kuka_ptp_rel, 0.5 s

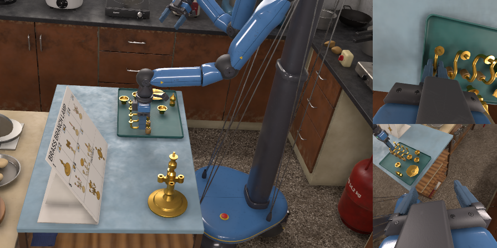R joints 50 0 117 52 -109 -71, 417 -363 264, 55 50 -67, 67 -74 0, 94. L joints 0 19 65 0 -84 1, 548 214 42, 0 -1 -100, 1 -100 1, 14. Torso joints 842. Base. Camera 640 1757 1126, -15 -81 -56, -99 10 12

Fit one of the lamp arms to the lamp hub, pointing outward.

R: PTP_REL {A1 0.11, A2 -0.05, A3 0.08, A4 0.06, A5 -0.07, A6 -0.05}
L: PTP_REL {A1 -0.03, A2 -0.86, A3 5.64, A4 -0.02, A5 -4.78, A6 0.06}
L: GRIP(5.0)
